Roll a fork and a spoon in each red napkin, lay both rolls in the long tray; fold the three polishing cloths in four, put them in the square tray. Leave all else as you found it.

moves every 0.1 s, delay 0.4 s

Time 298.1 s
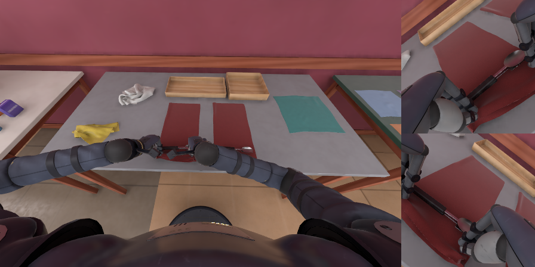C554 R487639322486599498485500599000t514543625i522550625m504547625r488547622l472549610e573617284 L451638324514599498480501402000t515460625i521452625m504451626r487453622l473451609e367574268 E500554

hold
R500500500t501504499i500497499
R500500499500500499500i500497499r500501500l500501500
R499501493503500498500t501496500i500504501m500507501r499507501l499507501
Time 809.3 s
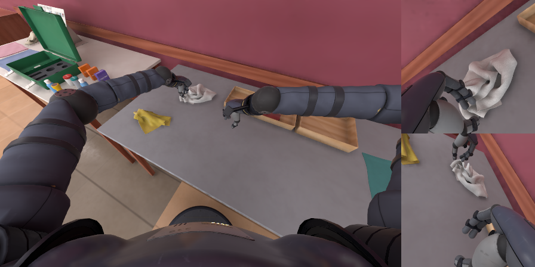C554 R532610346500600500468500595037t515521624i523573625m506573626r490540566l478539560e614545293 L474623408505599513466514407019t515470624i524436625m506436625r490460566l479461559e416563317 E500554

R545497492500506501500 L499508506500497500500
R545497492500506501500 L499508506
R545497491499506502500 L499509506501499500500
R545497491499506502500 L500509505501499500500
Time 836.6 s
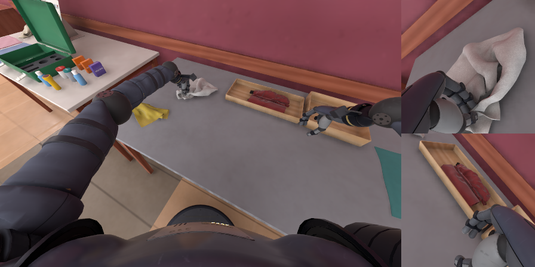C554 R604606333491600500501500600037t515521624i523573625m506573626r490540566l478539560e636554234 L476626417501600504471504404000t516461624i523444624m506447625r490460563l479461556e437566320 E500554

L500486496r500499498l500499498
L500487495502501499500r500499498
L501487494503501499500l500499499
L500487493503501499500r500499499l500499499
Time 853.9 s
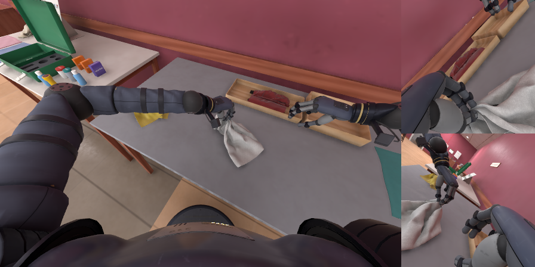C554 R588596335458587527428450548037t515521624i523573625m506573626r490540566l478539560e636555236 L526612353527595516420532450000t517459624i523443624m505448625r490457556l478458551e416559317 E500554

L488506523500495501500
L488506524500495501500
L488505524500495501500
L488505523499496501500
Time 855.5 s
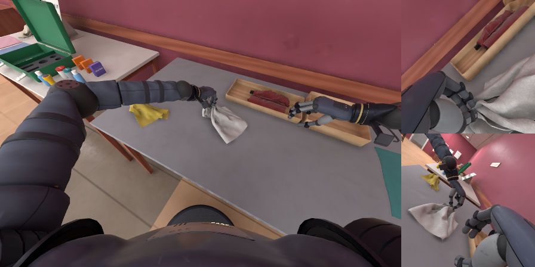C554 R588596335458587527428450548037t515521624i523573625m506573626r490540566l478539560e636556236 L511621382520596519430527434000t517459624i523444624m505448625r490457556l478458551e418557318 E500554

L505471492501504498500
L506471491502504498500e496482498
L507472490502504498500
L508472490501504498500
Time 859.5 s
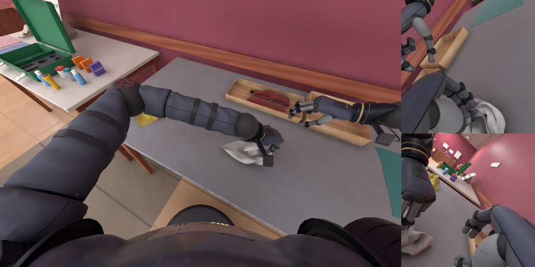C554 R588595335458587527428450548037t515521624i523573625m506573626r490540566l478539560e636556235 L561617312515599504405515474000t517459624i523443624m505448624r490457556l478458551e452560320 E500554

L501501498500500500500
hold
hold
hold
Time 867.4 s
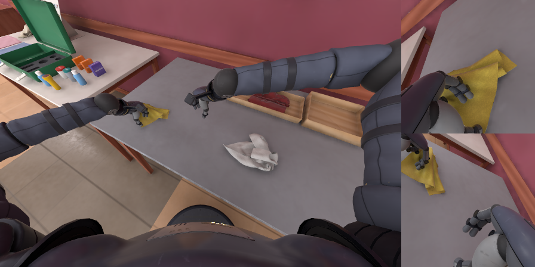C554 R497601352498600504451495587044t515517624i523576625m506577625r490540566l478539560e587533311 L425628364500600501488501401044t515483624i523424625m506423625r490460566l478460559e370565279 E500554

L500502503t500495500i500504500m500505500
L500501504
L500501504i500504500m500504500
L500502504t501496500i500504500m500504500
L500501503t501496500i500504500m500504500
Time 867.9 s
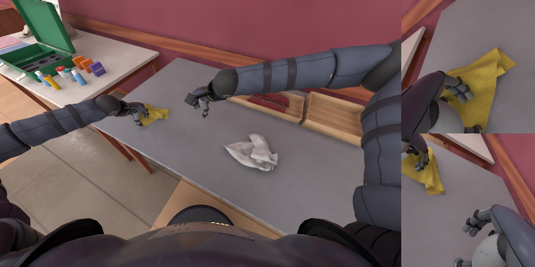C554 R497601353498600505451495587044t515517624i523576625m506577625r490540566l478539560e587533311 L425629364500600501488501401044t515483624i523424625m506424625r490460566l478460559e370566279 E500554

L500501503i500504500m500504500
L500502504t500496500i500504500m500504500
Lt500496500i500504500m500504500
Lt500496500i500504500m500504500
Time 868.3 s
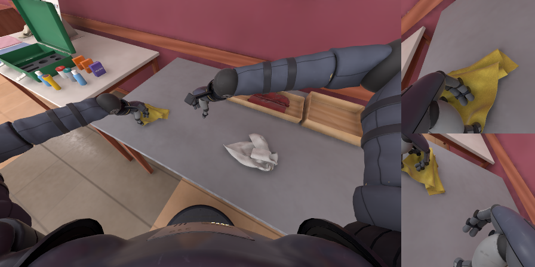C554 R497601353498600505451495587044t515517624i523576625m506577625r490540566l478539560e587533311 L425629366500600501488501401034t514479624i523430625m506430625r490460566l478460559e371566280 E500554

Lt500495500i500504500m500504500
Lt500495500i500504500m500504500
Lt500495500i500504500m500504500
L500502500t501495500i500504500m500504500
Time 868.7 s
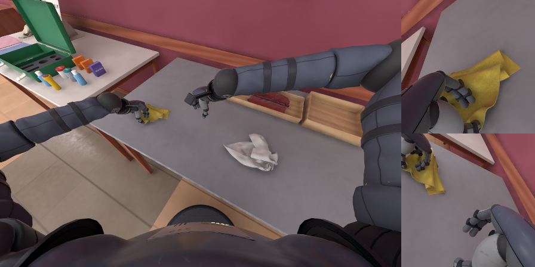C554 R497601353498600505451495587044t515517624i523576625m506577625r490540566l478539560e587533311 L426629367500600501488501401025t515475624i523435625m506435625r490460566l478460559e371566281 E500554

Lt501495500i500504500m500504500
Lt501495500i500504500m500504500
Lt500495500i500505500m500504500
Lt500495500i500505500m500505500
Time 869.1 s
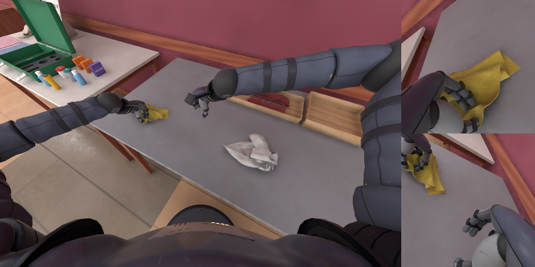C554 R497601353498600505451495587044t515517624i523576625m506577625r490540566l478539560e587533311 L426628367500600501488501401015t514470624i523440625m506440625r490460566l478460559e371566281 E500554

Lt500494500i500505500m500505500
L500499501t500494500i500505500m500505500
L500496501t500493500i500506499m500505500
L500491502t501493498i499503499m500503499
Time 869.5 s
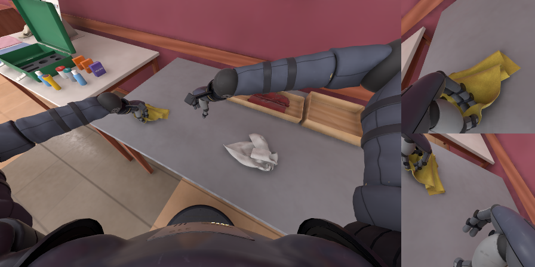C554 R497601353498600505451495587044t515517624i523576625m506577625r490540566l478539560e587533311 L426628367500600501488501401005t515465625i523445625m506445625r490460566l478460559e371566281 E500554

L500486503t501487496i498506498m499506497r500500498l500500499
L500485503t501483494i498507497m499509495r500500497l501500497
L500485504501501500500r500500497
R499500500 L500485504501501500500r500500497l501499498
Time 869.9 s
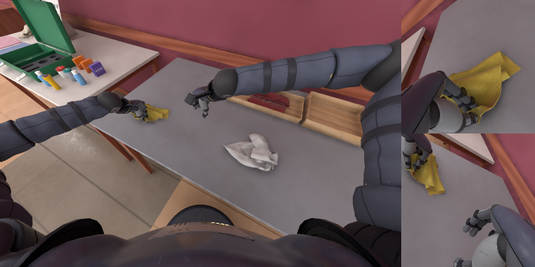C554 R497601352498600504451495587044t515517624i523576625m506577625r490540566l478539560e587533311 L426628367500600501488501401000t515463626i524449626m507448627r490460566l478460559e371566281 E500554

L500486505501501500500r500500497l500500498
L501486506502501500500r500500497l500500498
L501486506502501500500r500500497l500500498
L500488504501501500500r500499497l500499498
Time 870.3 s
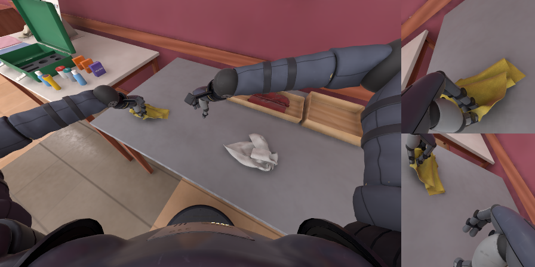C554 R497601352498600505451495587044t515517624i523576625m506577625r490540566l478539560e587533311 L426622369500600502487502401000t515463626i524450626m508448627r490460563l479460557e371564282 E500554

R501500500 L500492503501501500500l500499498
L500495502r500499498l500499498
Ll500499498
Lr500499498
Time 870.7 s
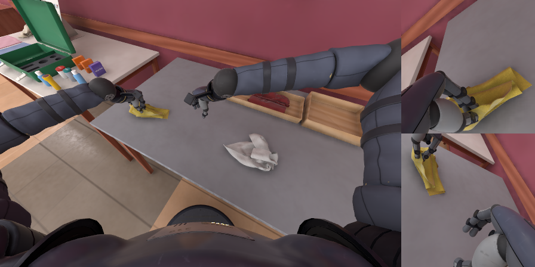C554 R497601352498600505451495587044t515517624i523576625m506577625r490540566l478539560e587533311 L426615371500600504486504401000t515463626i524450626m508448627r490460560l479460554e371562282 E500554

hold
Lr499499499
Lr499499500
hold
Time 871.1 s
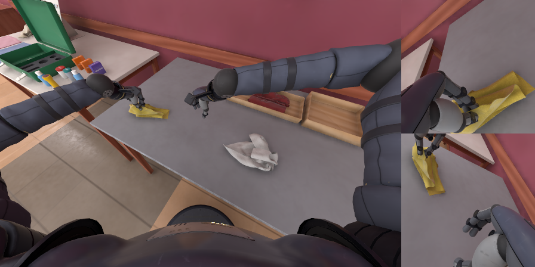C554 R497601352498600504451495587044t515517624i523576625m506577625r490540566l478539560e587533311 L426613372501600505485505401000t515463626i524450626m508448627r490459557l478459552e371562282 E500554

L501501499
hold
hold
hold
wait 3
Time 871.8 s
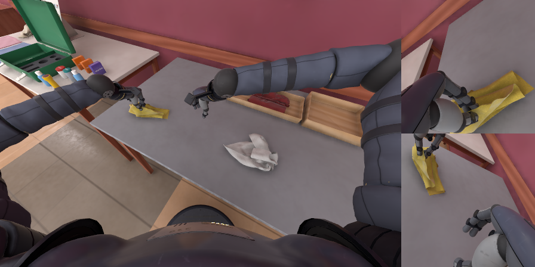C554 R497601353498600504451495587044t515517624i523576625m506577625r490540566l478539560e587533311 L426613372501600505485505401000t515463626i524450626m508448627r490457556l478458551e371562282 E500554

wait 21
R494502502 L500496503500500499500
R486504506499500500500 L499492507501500498500
R480505509 L498490510
R477506510499500499500 L498488512501500498500e503494506
R475507511e473502509 L499487513501501497500
R475507511e473502508 L499486512502501498500
R475507511499500500500 L499486512502500498500
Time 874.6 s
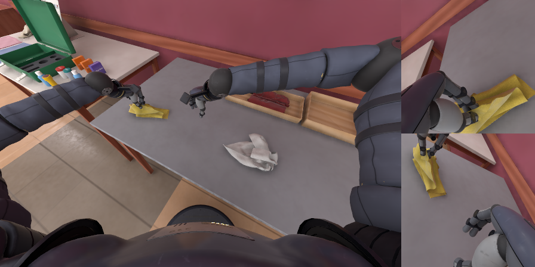C554 R493602354498600504451496587044t515517624i523576625m506577625r490540566l478539560e584534313 L426611374502600506485506401000t515463626i524450626m508448627r490457556l478458551e372562283 E500554

R476507511 L498487513501500498500
R476508511 L498488513501500498500
R476508511500500499500 L498488513502500497500
R476509511 L497488514
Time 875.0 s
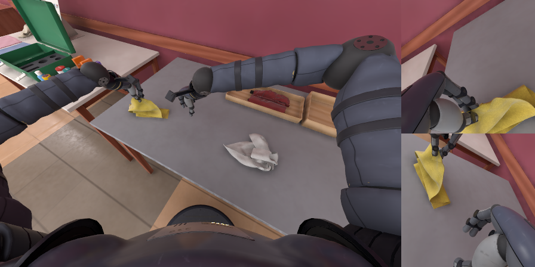C554 R482605359499600502451497587044t515517624i523576625m506577625r490540566l478539560e572535317 L426605380506600508485508402000t515463626i524450626m508448627r490457556l478458551e373559285 E500554

R476510510500500500500 L497489514501500498500
R477511510 L498490515501500497500
R477510511 L497490515501500497500
R477510511e474518500 L496490515501500498500
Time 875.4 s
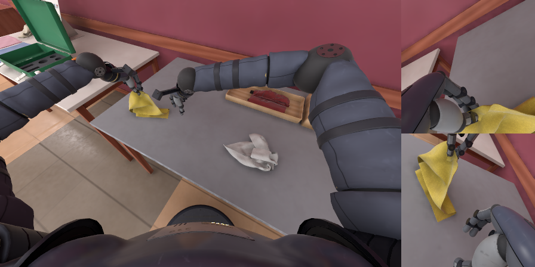C554 R471609364500600501450499587044t515517624i523576625m506577625r490540566l478539560e560539320 L424600386509599509485511402000t515463626i524450625m508448627r490457556l478458551e375559288 E500554

R477510510e477525499 L497491514501501498500
R483508507e483522498 L498493511501501498500e504498504
R490506505e489514498 L499494507e503496504
R496502502
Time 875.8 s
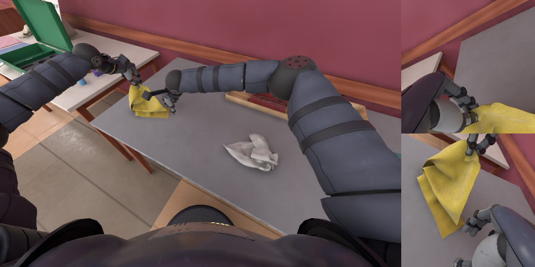C554 R461613369500600501451500587044t515517624i523576625m506577625r490540566l478539560e549545320 L423595392513599510485512402000t515463626i524450625m508448627r490457556l478458551e377558291 E500554

L500499500
R500500500
hold
R500500500
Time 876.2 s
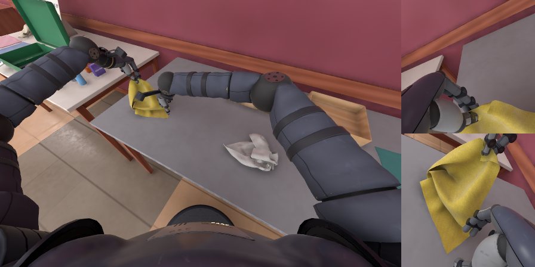C554 R454617372500600501451500587044t515517624i523576625m506577625r490540566l478539560e541554320 L423592397516598511485514402000t515463626i524450625m508448627r490457556l478458551e380557294 E500554

hold
hold
hold
R499502502500499500500t500502500m500499500
R497506503500498500500t500507499i500497500m500497499r500500499l501500499e496511499
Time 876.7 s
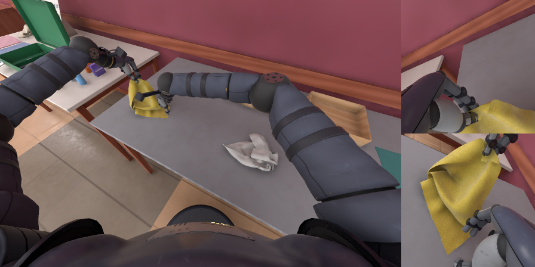C554 R454617372500600501451499587044t515517624i523576625m506577625r490540566l478539560e540554320 L422592397515598511485514402000t515463626i524450625m508448627r490457556l478458551e380557294 E500554

R494509504500497500500t500503500i500499500m500499500r500501500e496519497
R494511506500496500500t500506500i500497500m500497500r500500498l500500499e492522497
R494511506500495500500t500497501i500501501m500500501r500500501l500500501e493520496
R494510505500495500500i500501500r500500501l500500501
R495508504m500501500
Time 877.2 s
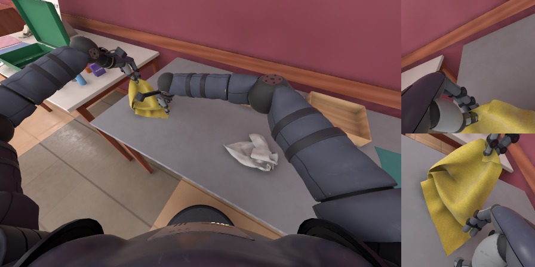C554 R453618373500600501449499586040t515520624i523575625m506575625r490540566l479539560e539556319 L422593397515598511485514402000t515463626i524450625m508448627r490457556l478458551e380557294 E500554

R497505503501498501500
R499503501
R501501501500500500500
hold
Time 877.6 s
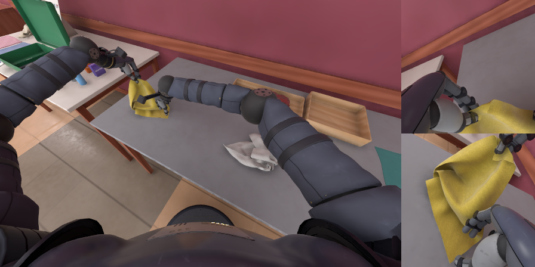C554 R451623375500600500443500582039t515520624i523574626m506574626r490540566l479539560e536564318 L422592397515598511485513402000t515463626i524450625m508448627r490457556l478458551e380557294 E500554

hold
hold
hold
R500499499
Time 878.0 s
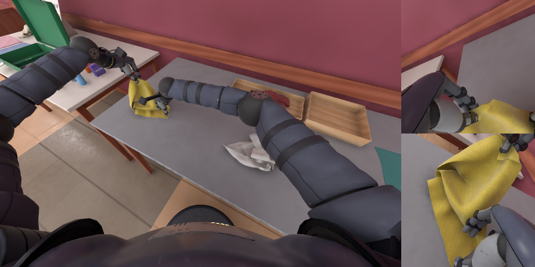C554 R450624376499600501442499581040t515519625i523575625m506575625r490540566l479539560e534565317 L422592397515598511485514402000t515463626i524450625m508448627r490457556l478458551e380557294 E500554

hold
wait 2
R500504501
R500509501
R500511500
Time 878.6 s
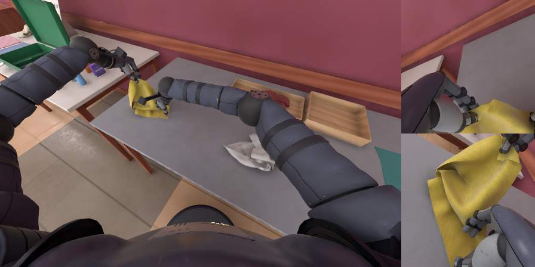C554 R450624376500600501442499581040t515519625i523575625m506575625r490540566l479539560e535565317 L422592397515598511485514402000t515463626i524450625m508448627r490457556l478458551e380557294 E500554

R500509500
R500505500
hold
hold
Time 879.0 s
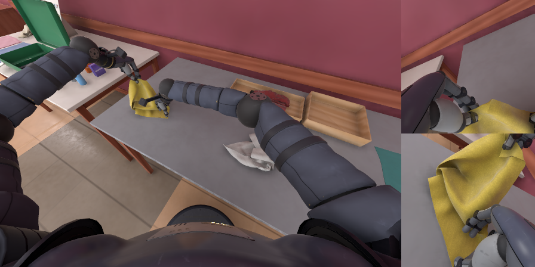C554 R450627376499600501442499581040t515519625i523575625m506575625r490540566l479539560e534566317 L422592397515598511485514402000t515463626i524450625m508448627r490457556l478458551e380557294 E500554

R500501500
Rt500506500i500496500m500495500
hold
R499501501i500496500m500495500
Rt500505500i500496500m500495500
R499501501t500504500i500496500m500495500
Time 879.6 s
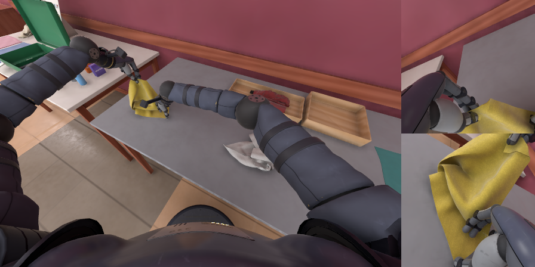C554 R450628377500600501442499581041t515519624i523575625m506575625r490540566l479539560e533568317 L422592397515598511485514402000t515463626i524450625m508448627r490457556l478458551e380557294 E500554

Rt500505500i500496500m500495500
R500501501t500505500i500496500m500495500
R500501502t500505500i500496500m500495500
Rt500505500i500496500m500495500
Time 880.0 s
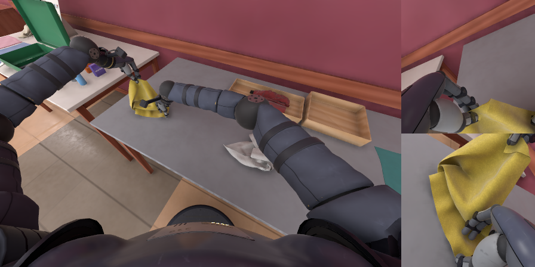C554 R449628377500600501442499581029t515524625i523570625m506568625r490540566l479539560e533568317 L422592397515598511485514402000t515463626i524450625m508448627r490457556l478458551e380557294 E500554

Rt500505500i500496500m500495500
Rt500505500i500496500m500494500
R500501500t500505500i500496500m500494500
Rt500505500i500496500m500494500
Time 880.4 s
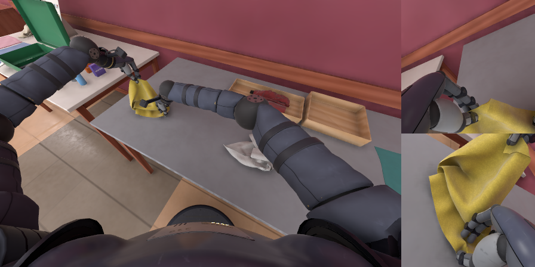C554 R449628377500600501442499581018t515530625i523564625m506562626r490540566l479539560e532568317 L422592397515598511485514402000t515463626i524450625m508448627r490457556l478458551e380557294 E500554

Rt500506499i500495500m500494499
Rt500506499i500495500m500494499
Rt500506500i500495500m500495500
Rt500501500i500494500
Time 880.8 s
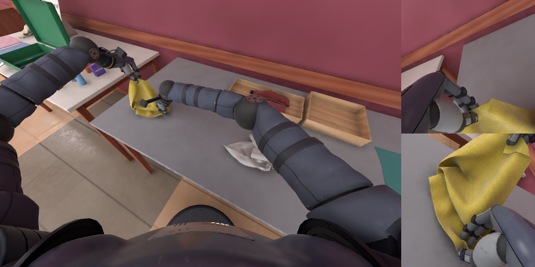C554 R449628377499600501442499581007t515535625i523560625m506555626r490540566l479539560e532568317 L422592397515598511485514402000t515463626i524450625m508448627r490457556l478458551e380557294 E500554

R500502500i500493499m500499499
Ri499492498
R501501500t501511497i499496498m499495497r500500499l500500499
R501497500t501515496i498496498m499493497r500500497l500500497 L500499500
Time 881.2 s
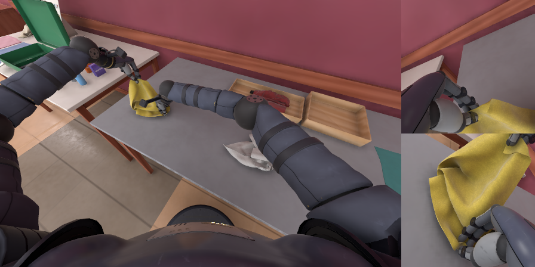C554 R449628377499600501442499581001t515538625i524555626m507551626r490540566l479539560e532568317 L422592397515598511485514402000t515463626i524450625m508448627r490457556l478458551e380557294 E500554

R502491500t502516495i498496498m499492497l501500497 L501499499501502500500
R503485499r500500497 L501497498502503500500
R504483498501500501500t502516495r500500497l501501498 L500497497501503500500
R504482497501501502500r500500497l500500498 L500497497501503500500
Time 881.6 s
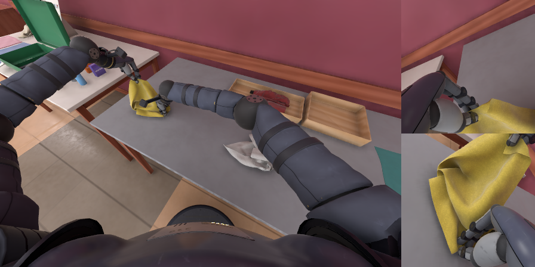C554 R449628377500600501442499581000t514537625i524550626m506550626r490540566l479539560e532568317 L422592397515598511485514402000t515463626i524450625m508448627r490457556l478458551e380557294 E500554

R506483497501501502500r500500497l500500498e513488505 L500497498502503500500
R507484496501501502500m500492496r500500497l500500498 L501497498502503500500
R508484496502502503500l500501498 L501497498501503500500
R508484496502502503500r500501497l500501498 L501497498501503501500
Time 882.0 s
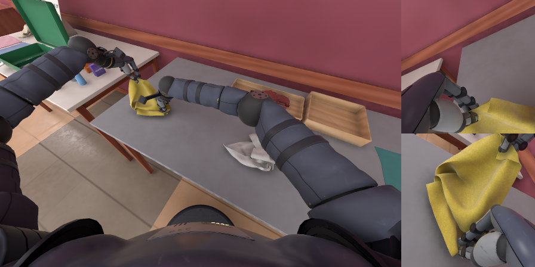C554 R450623377499600501442498581000t514537626i524549625m506549626r490540562l479540556e535565318 L423591396516598512481515403000t515463626i524450625m508448627r490457556l478458551e379557293 E500554

R508484496501501502500l500501498 L501497498501503501500
R508484496501501502500t502517495 L501497497501503500500
R508485496502502503500r499501499l500501499 L500497497502503500500
R508485496502502503500 L500497498502503500500
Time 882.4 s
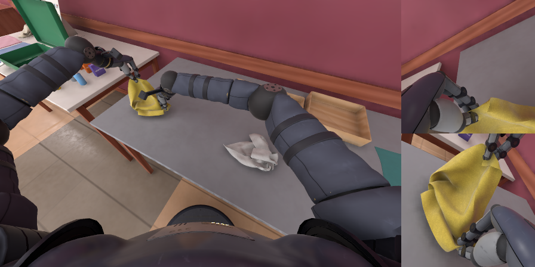C554 R453615375495600504444494583000t514537626i524549625m507549626r490540559l479540553e542561320 L423590395516598514477517404000t515463626i524450625m508448627r490457556l478458551e378557292 E500554

R507485496501501502500i499496498r499502499 L500497498501503500500
R505489497501501502500 L500498498501502500500
R503493498 L500499499
L500499500500501500500
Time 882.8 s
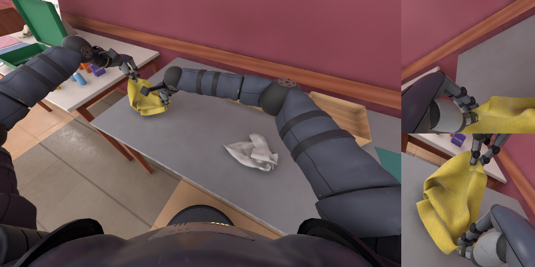C554 R456608374491599507447489584000t514537626i524549625m508550627r490541557l478541551e549558320 L423589394516598515472519406000t515463626i524450625m508448627r490457556l478458551e377557291 E500554

hold
L501500500
hold
hold
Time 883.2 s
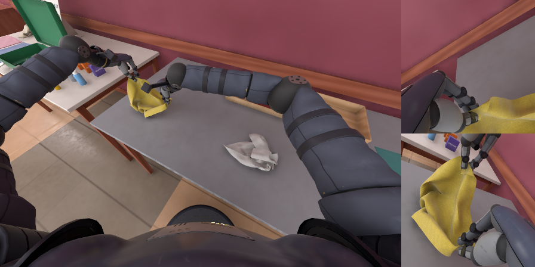C554 R459603373489599509448486584000t514537626i524549625m508550627r490543556l478542551e554556321 L423588394517597516469521407000t515463626i524450625m508448627r490457556l478458551e377557291 E500554

hold
hold
hold
hold
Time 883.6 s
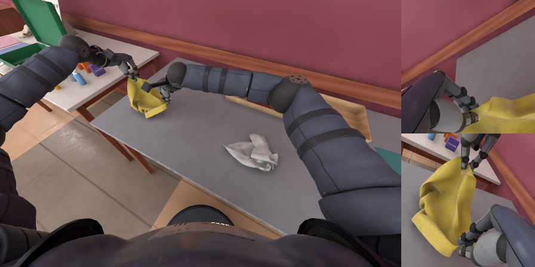C554 R459603373489599509448486584000t515537626i524549625m508550627r490543556l478542551e554556321 L423588394517597516468521407000t515463626i524450625m508448627r490457556l478458551e377557291 E500554

hold
hold
hold
hold
hold
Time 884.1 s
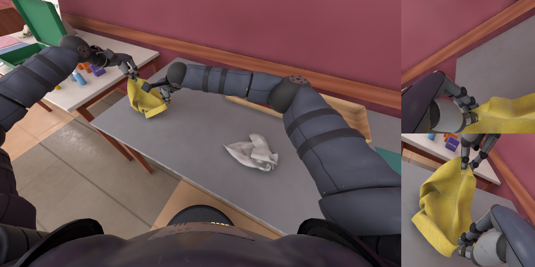C554 R459603373489599509448486584000t515537626i524549625m508549627r490543556l478542551e553556321 L423588394517597516468520407000t515463626i524450625m508448627r490457556l478458551e377557291 E500554

hold
hold
hold
hold
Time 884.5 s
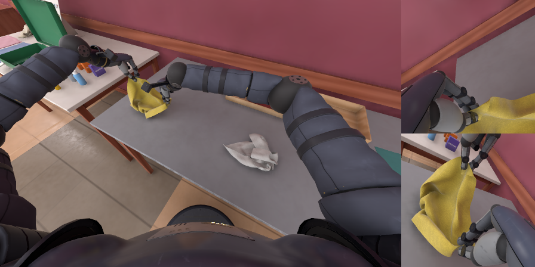C554 R459603373489599509448486584000t515537626i524549625m508549627r490543556l478542551e553556321 L423588394517597516468520407000t515463626i524450625m508448627r490457556l478458551e377557291 E500554

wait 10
R507494498501499501500 L504495496501500500500
R514487496502498501500 L509489492502500500500
R520481494503498502500e526489499 L513484488503501500500
R523479492503498503500 L515481486503501500500
R524478492503497502500 L516481486503500500500
R524477493503497502500 L516481486504501499500
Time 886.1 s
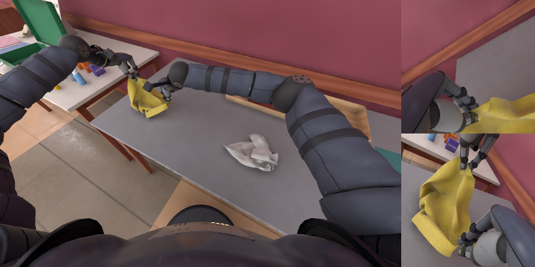C554 R461602372488599510447485584000t515537626i524549625m508549627r490543556l478542551e556556320 L424587392517597517469521408000t515463626i524450625m508448627r490457556l478458551e377557290 E500554

R524477493503497503500 L515480486504501499500
R523477493503497503500 L515480485504501500500e496491495
R524478493503497502500 L516481485503501500500
R525478492503497502500 L516482485503501499500
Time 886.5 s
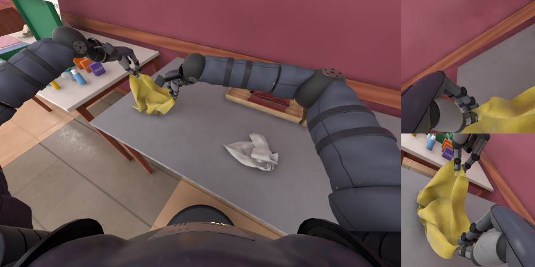C554 R470592369484598515445479581000t515537626i524549625m508549626r490543556l478542551e568551320 L431578387517596522468526409000t515463626i524450625m508448627r490457556l478458551e374555288 E500554

R525478492503497502500 L517484484503501499500
R524478493503497502500e528491487 L517485483504501500500
R524478492503497502500e526489486 L517486482504501500500
R525479491503498502500 L517487481503501499500
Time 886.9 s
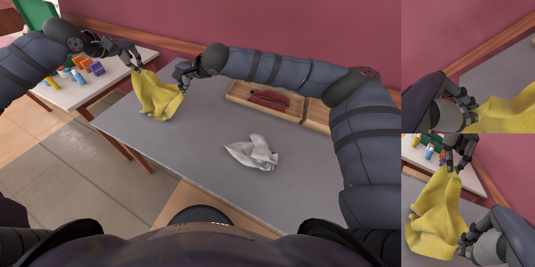C554 R481582366479596519442473577000t515537626i524549625m508549626r490543556l478542551e581548316 L438570381518595527467532411000t515463626i524450625m508448627r490457556l478458551e372552285 E500554

R525480490503498502500 L517488481503501499500
R525480490503498502500 L518488481503501500500
R526482489503498502500 L518488481503501500500
R526482488503498502500 L518488481503501500500
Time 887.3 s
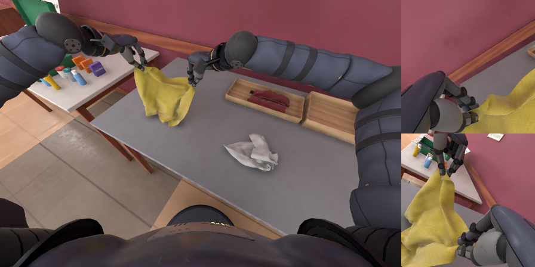C554 R492572363475594523440467573000t515537626i524549625m508549626r490543556l478542551e593545310 L445563373519593532466537414000t515463626i524450625m508448627r490457556l478458551e371550284 E500554

R526482488503498502500 L518488481503501500500
R526482488504498502500 L517489481503501500500
R526482488504498502500 L517488481503501500500
R526482488503498502500e521497475 L518488480503501500500
